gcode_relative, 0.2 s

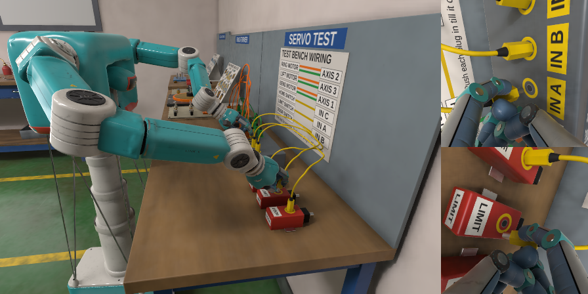R 611 -368 895, 59 42 -68, 80 -29 52, 0, tips 0 26 78, 15 0 125, 0 17 125, 16 0 92. L 582 -47 923, 78 -8 -62, -50 -69 -53, 0, tips 0 -26 79, 14 0 124, 0 -21 126, 15 0 93. Base. Camera 426 -950 1256, 5 92 -39, 100 -5 0

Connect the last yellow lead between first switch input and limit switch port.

G4 P0
